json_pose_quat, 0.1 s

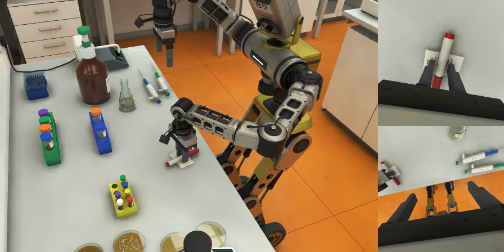R 458 -100 275, 0 0 -100, 0 -100 0, 110. L 489 172 19, 0 0 -100, 21 -98 0, 29. Camera 796 966 871, -29 -71 -64, -93 37 2
{"right": {"position": [0.458, -0.100, 0.275], "rotation": [0.000, -1.000, -0.001, 0.000], "gripper": 0.110}, "left": {"position": [0.489, 0.172, 0.019], "rotation": [0.001, -0.995, -0.104, -0.001], "gripper": 0.029}}

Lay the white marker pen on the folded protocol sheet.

{"left": {"position": [0.490, 0.171, 0.019]}}
